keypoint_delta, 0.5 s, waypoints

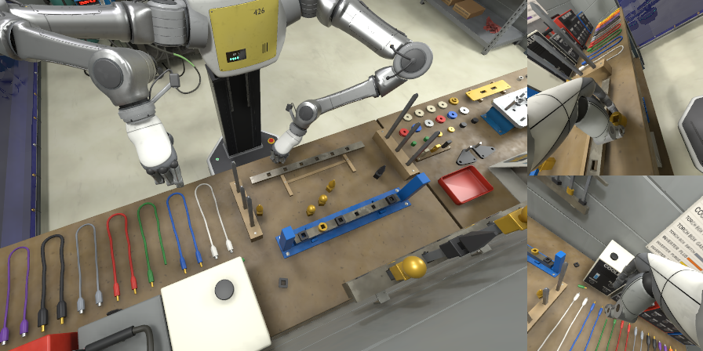R -201 524 288, 0 100 0, 37 0 -93, 22, tips 14 24 134, 16 78 135, 6 46 80, -11 44 71. L 63 895 560, 0 100 0, 74 0 67, 12, tips 15 -30 134, 17 -70 135, 7 -47 71, -11 -44 62. Base. Camera 1727, 0 88 47, 100 0 0

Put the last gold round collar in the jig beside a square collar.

R500500500501500496498500504t500500500i500500500m500500500r500500500 L532431476488501494511501506t501488497i501511497m500499496r500497498 B500500500
